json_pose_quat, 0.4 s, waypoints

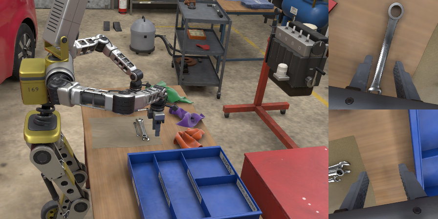R 486 -189 132, 0 0 -100, 0 -100 0, 50. L 459 233 24, -1 0 -100, 10 -99 0, 36. Base. Camera 86 -1706 1130, 24 84 -49, 97 -23 7
{"right": {"position": [0.486, -0.189, 0.132], "rotation": [0.000, 1.000, 0.001, 0.001], "gripper": 0.050}, "left": {"position": [0.459, 0.233, 0.024], "rotation": [0.000, 0.999, 0.052, -0.003], "gripper": 0.036}, "base": [0.000, 0.000, 0.000]}

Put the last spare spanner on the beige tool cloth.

{"left": {"position": [0.461, 0.235, 0.017], "rotation": [-0.001, 0.999, 0.043, 0.001], "gripper": 0.030}}
